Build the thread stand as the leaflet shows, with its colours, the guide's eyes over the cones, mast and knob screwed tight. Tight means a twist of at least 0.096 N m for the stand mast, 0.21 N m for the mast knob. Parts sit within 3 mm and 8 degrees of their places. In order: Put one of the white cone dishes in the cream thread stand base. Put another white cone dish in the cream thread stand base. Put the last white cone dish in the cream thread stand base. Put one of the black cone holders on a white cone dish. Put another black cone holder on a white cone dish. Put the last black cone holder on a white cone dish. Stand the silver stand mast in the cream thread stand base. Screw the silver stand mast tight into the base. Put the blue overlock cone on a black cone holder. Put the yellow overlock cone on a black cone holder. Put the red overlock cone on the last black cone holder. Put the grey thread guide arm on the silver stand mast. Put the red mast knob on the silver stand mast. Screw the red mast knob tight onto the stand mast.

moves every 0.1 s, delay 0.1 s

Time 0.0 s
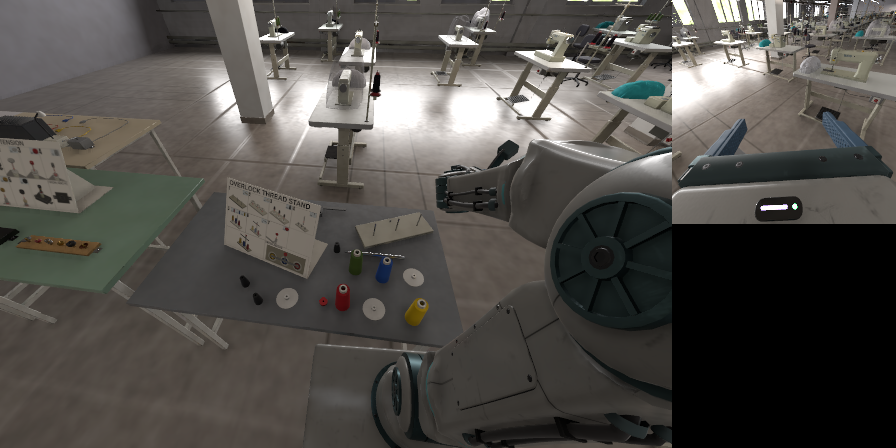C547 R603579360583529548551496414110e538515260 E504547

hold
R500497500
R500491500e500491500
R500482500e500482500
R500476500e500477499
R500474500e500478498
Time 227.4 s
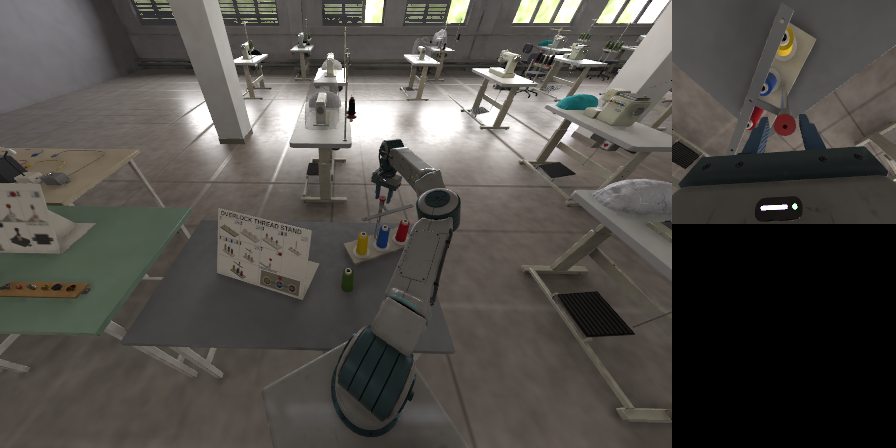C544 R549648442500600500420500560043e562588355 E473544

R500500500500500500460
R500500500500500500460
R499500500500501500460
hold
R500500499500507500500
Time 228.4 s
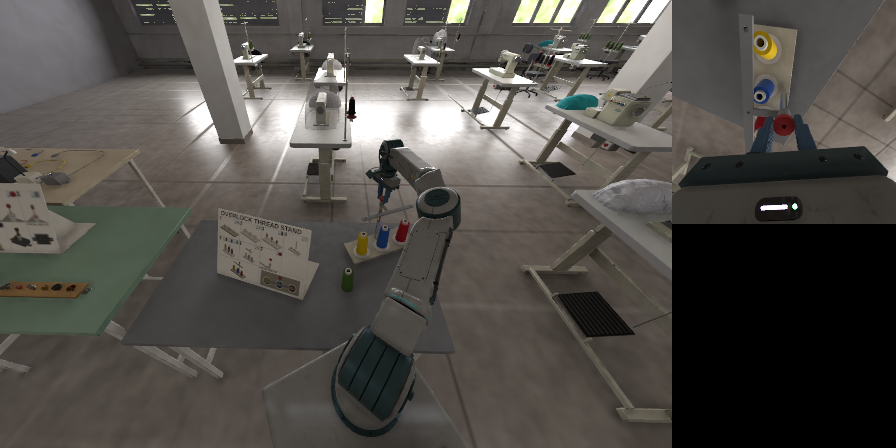C544 R549648442500600500454500589028e562587355 E473544

R500500499500556500500
R500500499500556500500
R500500499500556500500
R500500499500557500500
R500500499500557501500
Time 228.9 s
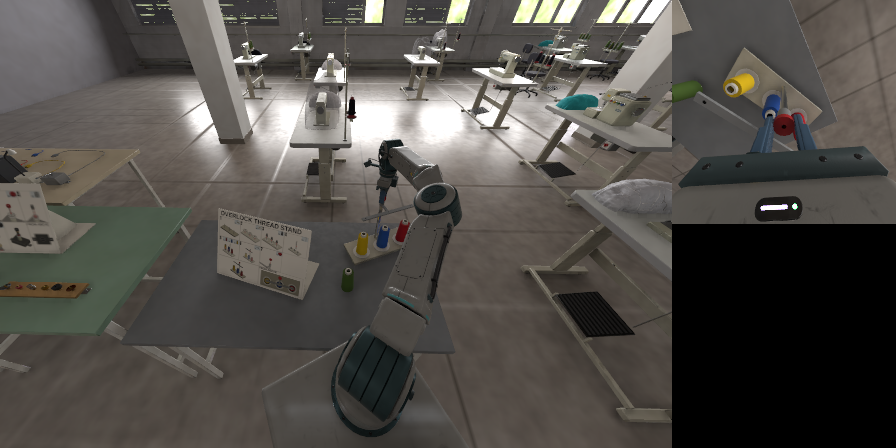C544 R549648442500600500551499586028e560584355 E473544

R500500499500556501500e498497501
R500500499500556500500
R500500499500556501500
R500499499500556501500
R500499499500556501500
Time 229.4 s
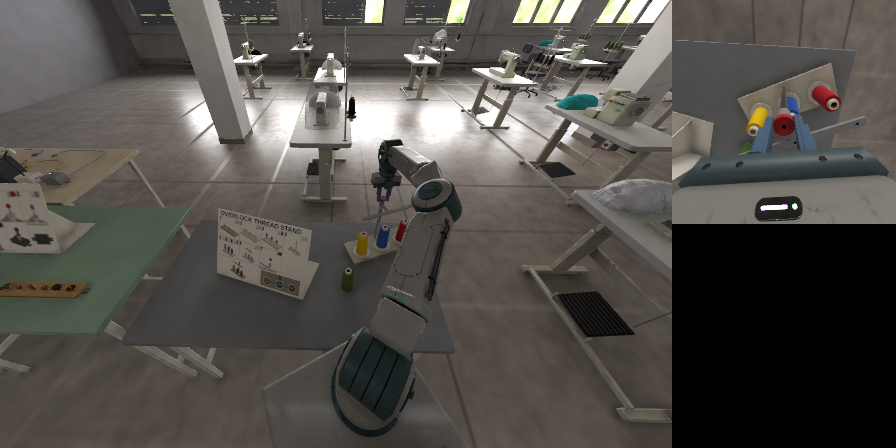C544 R549647442501600500600499501028e558581355 E473544

R500499499500556501500
R500499499500556501500
R500499499500557501500
R500499499500557500500
R500499499500558500500
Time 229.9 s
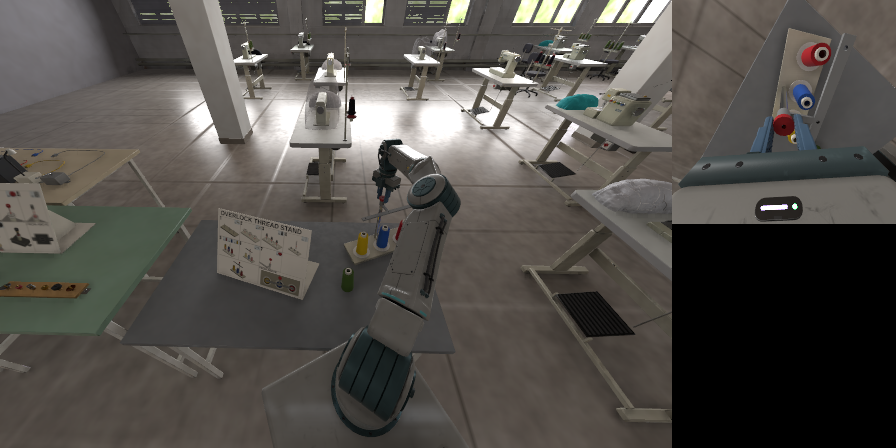C544 R549648442500600500554500416028e555578355 E473544

R500499499500558500500
R501499499500559500500
R502499499500559500500
R501499499500553500500
R500499499500544500500
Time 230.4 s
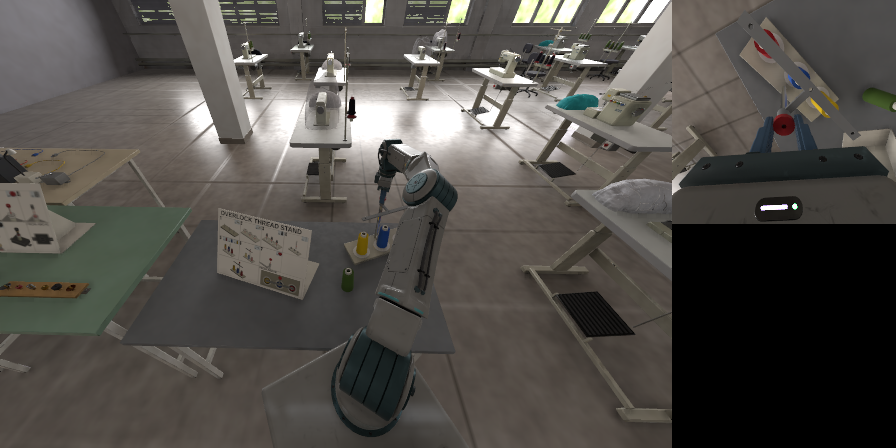C544 R549647442500600500457500410028e552574355 E473544

R500499499500531500500
R500499499500516500500
hold
hold
R500500500500501500524
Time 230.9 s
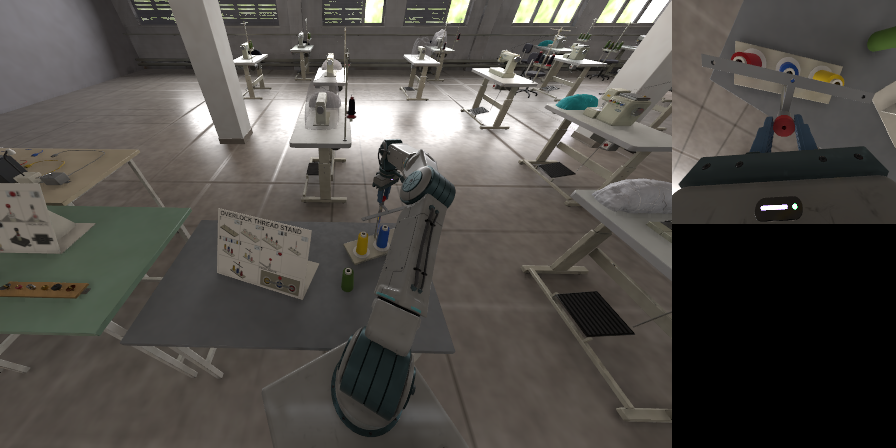C544 R549647442500600500422500437029e550573355 E473544

hold
hold
hold
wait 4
R499500500
hold
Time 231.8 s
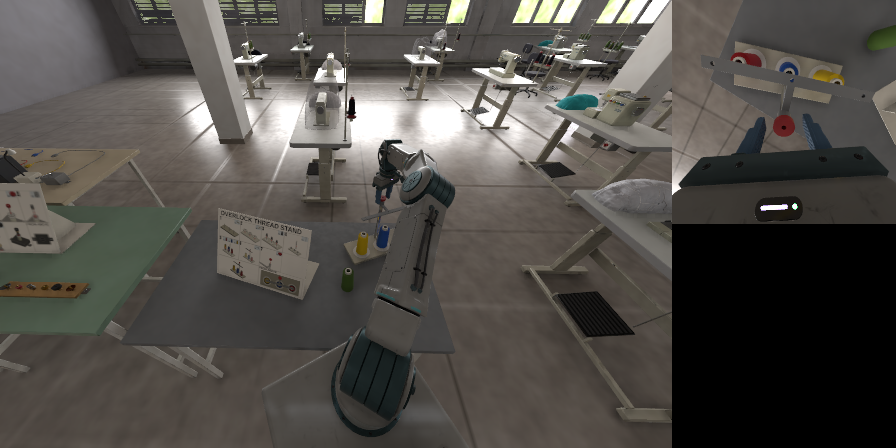C544 R549647442500600500422500438053e550573356 E473544

hold
R500500500
hold
R500500500500500500460
R500500500500500500460
R500500500500500500460
hold
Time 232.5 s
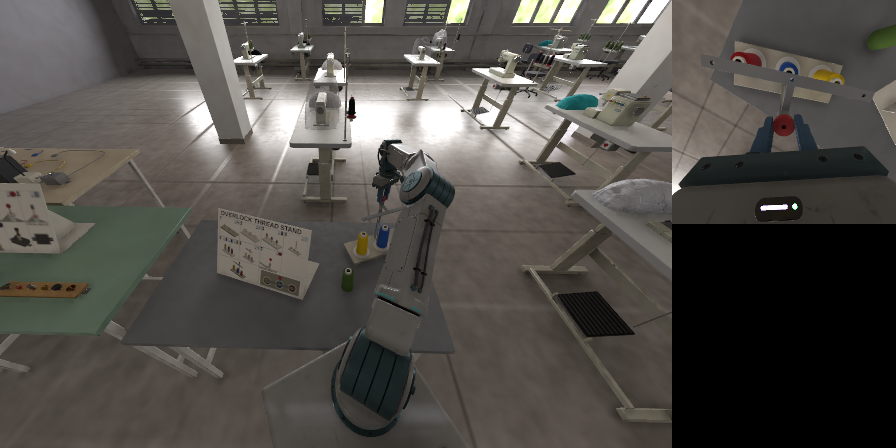C544 R549648442500600500422500438029e550573356 E473544

R500500500500501500500
R500500500500508500500
R500500500500516500500
R500500500500520500500e500500500
R500500500500519500500
R500500499500514500500
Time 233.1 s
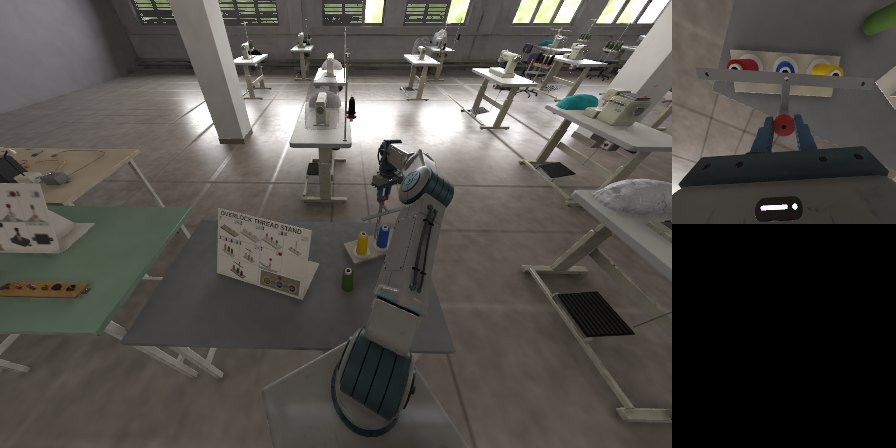C544 R549648443500600500412500453028e550573356 E473544

hold
hold
hold
R500500500500502500525
hold
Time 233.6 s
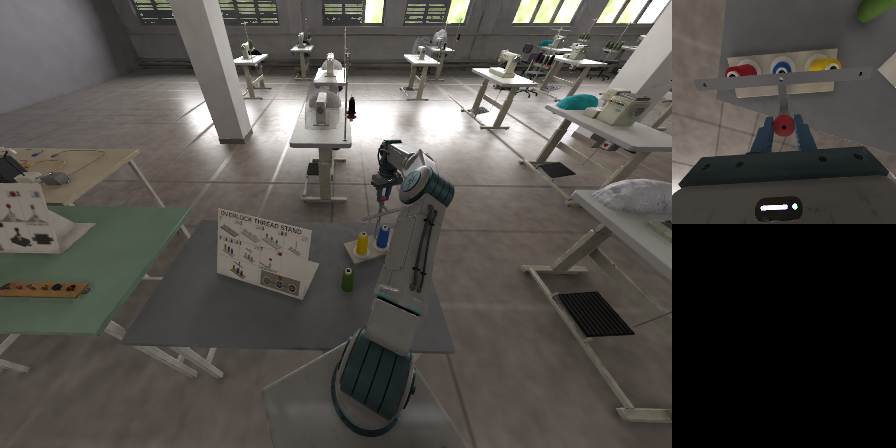C544 R549648442500600500408500462028e550573356 E473544

hold
hold
hold
hold
R500496500
R500490500
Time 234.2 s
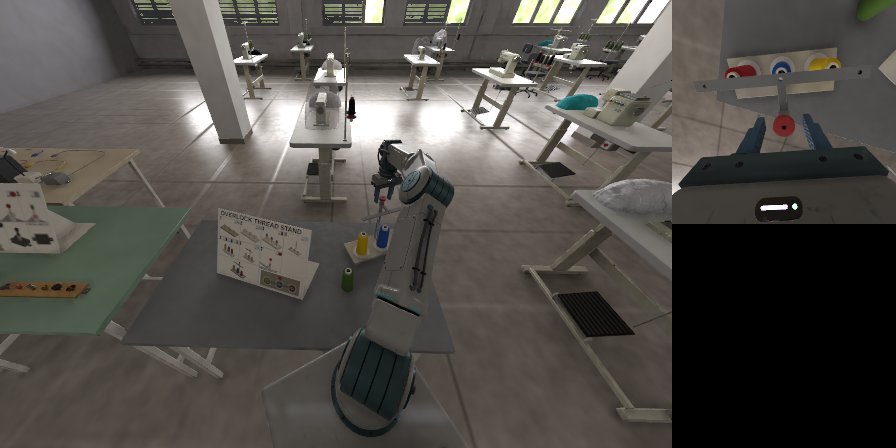C544 R549648442500600500407500463053e550573356 E473544

R499480499
R499471496500500500507
R497465488
R496465478500500500515
R494470469
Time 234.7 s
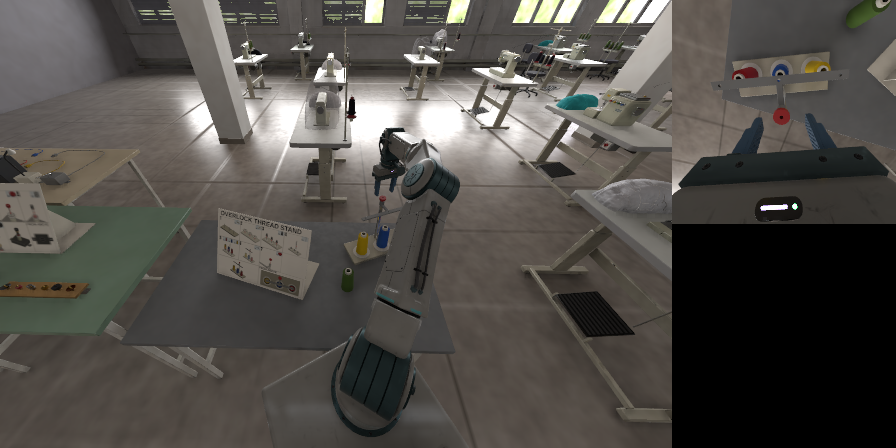C544 R548634439500600500407501463074e549567353 E473544

R493479463500500500505
R493487464
R494492470
R496495480
R498498489
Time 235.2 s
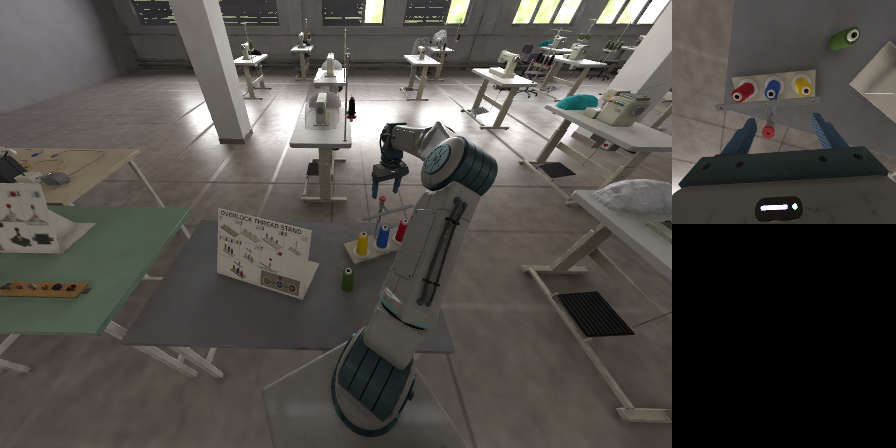C544 R545626422501600501407501463080e552548337 E473544

R499499496
hold
R500500500
hold
hold
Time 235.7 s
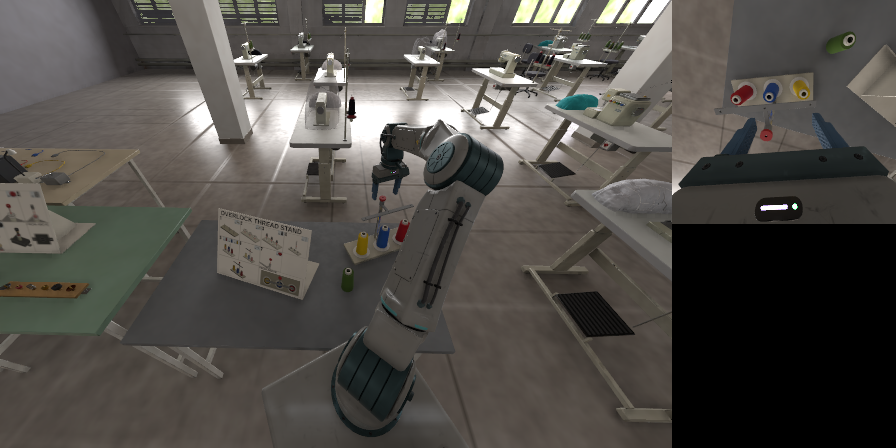C544 R544625420500600500407501463080e552546335 E473544

hold
hold
hold
hold
hold
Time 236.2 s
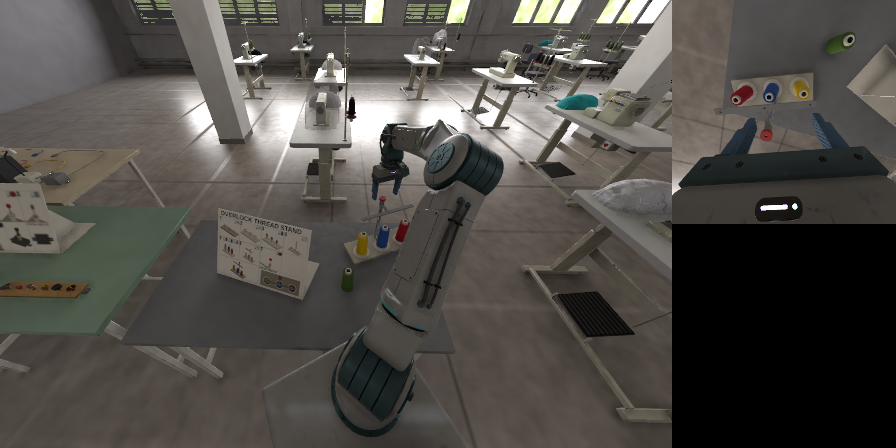C544 R544625420500600500407500463080e552546335 E473544

done
